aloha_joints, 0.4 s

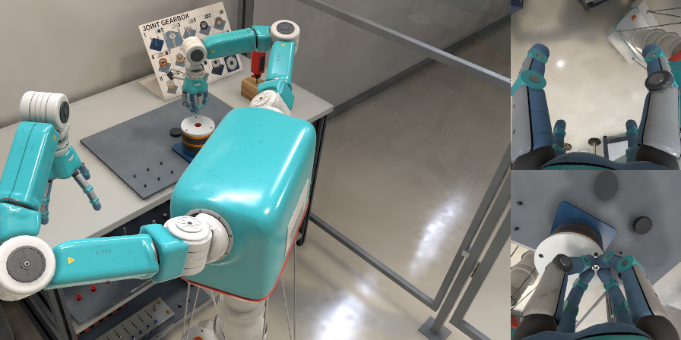R joints 63 102 -57 124 -76 84 -8, 342 -421 1007, 0 0 -100, -70 -72 0, 8, tips 0 -10 122, 10 0 122, 0 11 122, -12 0 122. L joints 97 76 -46 116 -54 114 -16, 322 270 1203, 0 0 -100, 0 -100 0, 126, tips 0 73 123, 73 0 123, 0 -73 123, -73 0 123. Torso joints 435. Base. Camera -265 888 1947, 21 -74 -64, -94 -33 6
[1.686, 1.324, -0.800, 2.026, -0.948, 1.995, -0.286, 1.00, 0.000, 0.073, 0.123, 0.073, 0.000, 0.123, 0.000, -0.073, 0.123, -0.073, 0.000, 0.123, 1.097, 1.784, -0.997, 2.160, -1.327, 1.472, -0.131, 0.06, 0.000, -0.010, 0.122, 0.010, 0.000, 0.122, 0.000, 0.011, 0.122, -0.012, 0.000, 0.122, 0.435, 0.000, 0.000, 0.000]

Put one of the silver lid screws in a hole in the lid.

[1.686, 1.323, -0.800, 2.026, -0.948, 1.995, -0.286, 1.00, 0.000, 0.073, 0.123, 0.073, 0.000, 0.123, 0.000, -0.073, 0.123, -0.073, 0.000, 0.123, 1.082, 1.778, -1.005, 2.166, -1.345, 1.452, -0.126, 0.00, 0.000, -0.008, 0.122, 0.007, 0.000, 0.121, 0.000, 0.009, 0.120, -0.009, -0.001, 0.120, 0.435, 0.000, 0.000, 0.000]
